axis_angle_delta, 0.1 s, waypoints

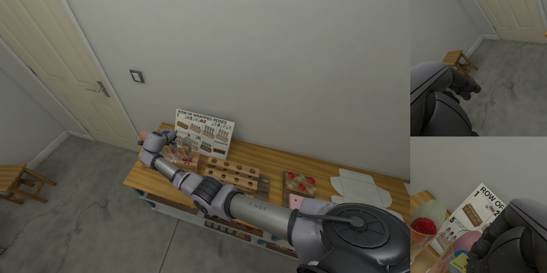R 699 -294 323, 5 -9 -99, 57 -81 11, 0, tips 15 39 125, 21 50 126, 5 50 125, -11 41 62, -27 39 56. L 476 359 333, 0 0 -100, -100 0 0, 96, tips 15 12 123, 26 -105 124, 5 -106 125, -16 -106 122, -40 -102 103. Base. Head -48 52. Camera 210 -56 1024, 41 -46 -79, -74 -67 0

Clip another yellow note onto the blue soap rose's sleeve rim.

right position: 0.0 0.0 -0.2; rotation: 0.34 0.41 -0.85 0.5; thumb: 0.1 0.5 -0.2; index: 0.0 -0.4 -0.2; middle: 0.0 -0.3 -0.2; ring: 0.0 -0.1 0.1; little: 0.0 0.0 0.0
base: 0.0 0.0 0.0
